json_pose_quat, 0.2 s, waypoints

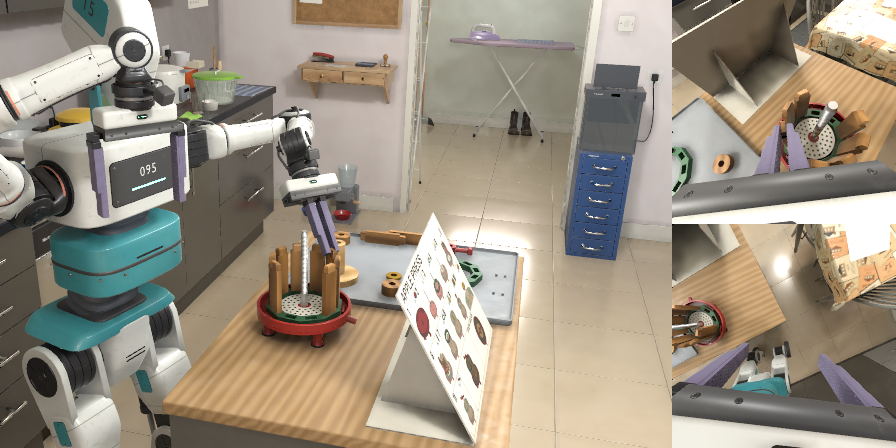R 360 -231 1260, 0 0 -100, -34 -94 0, 128. L 481 200 1051, 55 -28 -79, -46 -89 0, 11. Base. Camera 1248 -1099 1679, -47 81 -35, 86 51 2
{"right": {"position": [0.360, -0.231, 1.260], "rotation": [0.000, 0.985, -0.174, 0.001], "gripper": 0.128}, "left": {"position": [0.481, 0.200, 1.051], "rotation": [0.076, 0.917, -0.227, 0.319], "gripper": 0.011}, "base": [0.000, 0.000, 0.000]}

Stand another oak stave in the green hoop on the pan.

{"left": {"position": [0.482, 0.199, 1.051], "gripper": 0.026}}
